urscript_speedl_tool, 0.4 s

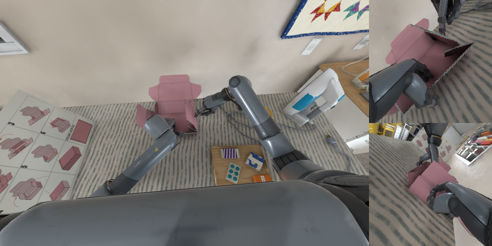R 118 597 415, -14 99 1, -99 -14 -7, 0, tips 35 77 95, 29 108 122, 6 40 65, -13 38 59. L -72 624 309, -1 99 -14, -12 -14 -98, 48, tips 17 -15 123, 26 -79 125, 6 -79 125, -15 -79 121. Base. Head -5 59. Camera 1552, 0 86 51, 100 0 0

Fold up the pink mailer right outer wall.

speedl(in_tool([0.002, -0.156, -0.121, -0.01, 0.00, 0.01]), a=5) # right
rq_move(255) # right
set_thumb([0.000, 0.000, 0.000]) # right
set_index([0.001, 0.005, -0.004]) # right
set_middle([0.000, 0.000, 0.000]) # right
set_ring([0.000, 0.000, 0.000]) # right
speedl(in_tool([0.000, 0.000, 0.000, 0.00, 0.00, 0.00]), a=5) # left
rq_move(132) # left
set_thumb([0.000, 0.000, 0.000]) # left
set_index([0.000, 0.000, 0.000]) # left
set_middle([0.000, 0.000, 0.000]) # left
set_ring([0.000, 0.000, 0.000]) # left
set_base([0.000, 0.000, 0.002])
set_head([0.00, 0.00])
